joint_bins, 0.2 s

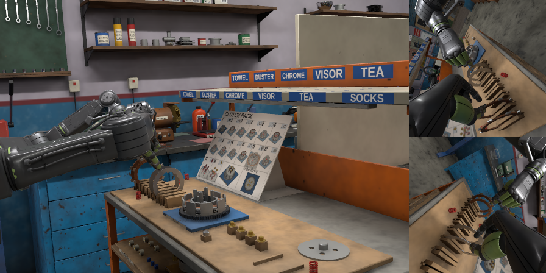R joints 100 9 -89 76 89 -49 -29, 566 119 133, 50 0 -87, 0 100 0, 4, tips 15 33 125, 16 60 126, 6 44 75, -10 40 66, -21 39 59. L joints 76 47 -43 73 97 -90 -73, 574 288 148, 37 0 -93, 0 100 0, 2, tips 15 -35 124, 16 -60 126, 6 -44 75, -10 -41 66, -21 -39 59. Torso joints 330. Base. Camera 70 -1104 398, 48 87 -14, 87 -49 -5

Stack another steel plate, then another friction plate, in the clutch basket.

123 126 127 123 126 131 123 10 128 128 128 128 128 128 128 128 128 128 128 128 128 128 128 122 127 128 126 126 133 121 6 128 128 128 128 128 128 128 128 128 128 128 128 128 128 128 128 128 128 128
